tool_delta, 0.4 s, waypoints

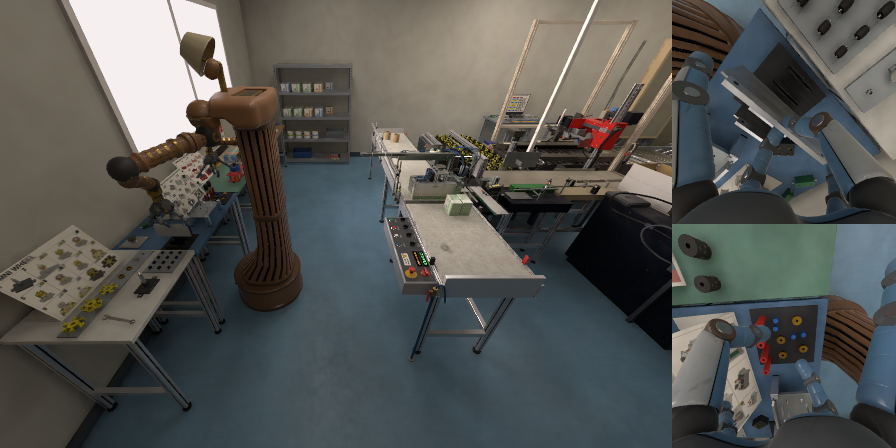R -1042 902 2022, 0 100 0, 67 0 -75, 60, tips 0 -40 178, 146 0 157, 0 40 179, -146 0 157. L -1070 933 1311, -1 100 0, 0 0 -100, 2, tips 0 11 178, 124 0 173, 0 -11 178, -123 0 174. Base. Camera 1101, 0 58 82, 100 0 0

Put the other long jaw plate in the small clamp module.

R500500500500500500501t500500500i500500500m500500499r500500500 L522438424500501533498t500475482i493500504m500535471r508500503
